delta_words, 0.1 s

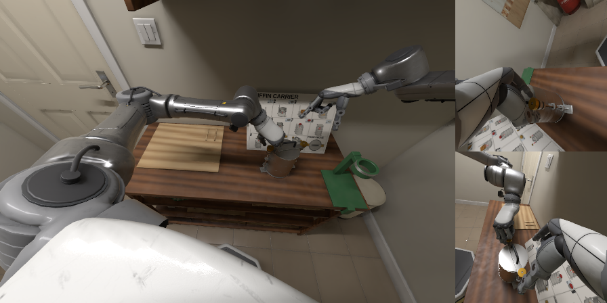R 326 359 430, -21 95 -25, -81 -2 59, 71, tips 9 -10 133, 16 108 136, 6 47 81, -11 43 71. L 174 479 407, 22 94 26, -76 0 65, 22, tips 14 -24 134, 16 -78 136, 6 -46 80, -11 -43 72. Base. Head 25 51. Camera 659, 0 78 63, 100 0 0

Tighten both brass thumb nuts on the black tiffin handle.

R right 2 up 2 away 5 tipnear 2 cw 4 open 1t500500500i501505499m500500500r500500500 L right 0 open 1t500500500i500501500m500500500r500500499 B500500500
